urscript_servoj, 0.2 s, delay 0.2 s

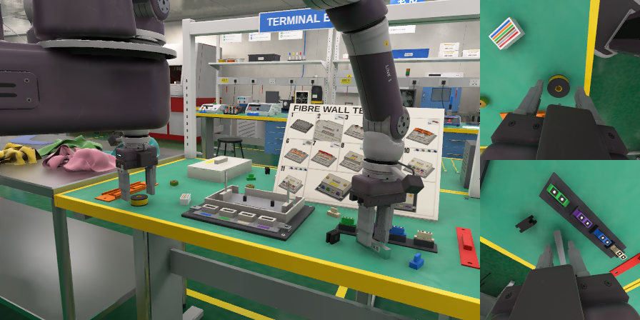R joints -1 73 12 66 0 29 -80, 535 -181 29, 0 0 -100, 99 -17 0, 32. L joints 38 44 49 110 0 -23 -113, 213 307 32, -1 0 -100, -97 -26 1, 64. Torso joints 805. Base. Camera -15 -557 308, 52 83 -21, 85 -53 2
servoj([-0.0160, 1.2727, 0.2145, 1.1501, 0.0023, 0.5051, -1.3899]) # right
rq_move(169) # right
servoj([0.6583, 0.7761, 0.8476, 1.9240, 0.0067, -0.4035, -1.9718]) # left
rq_move(81) # left
set_torso([0.805])
set_base([0.000, 0.000, 0.0000])

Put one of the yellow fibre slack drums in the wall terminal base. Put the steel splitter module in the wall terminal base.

servoj([-0.0155, 1.2883, 0.2148, 1.1380, 0.0008, 0.4978, -1.3882]) # right
servoj([0.6633, 0.8300, 0.8559, 1.8735, 0.0080, -0.4155, -1.9782]) # left
set_base([0.000, 0.000, 0.0005])
